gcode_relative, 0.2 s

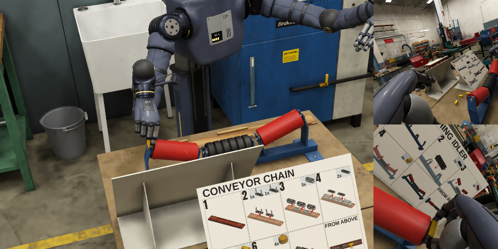R 452 -558 178, -5 -18 -98, 93 -36 2, 16, tips 16 24 124, 16 65 126, 6 45 63, -10 42 56, -22 42 51. L 655 161 336, -9 -62 -78, -50 71 -50, 96, tips 15 12 123, 21 -106 124, 4 -106 125, -13 -107 122, -28 -104 102. Camera 1650 -1204 1079, -71 47 -53, 59 81 -7

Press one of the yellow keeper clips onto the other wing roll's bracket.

T1 G91 G1 X-0.4 Y-0.5 Z-2.3 A0.0 B0.0 C0.0 S0.9
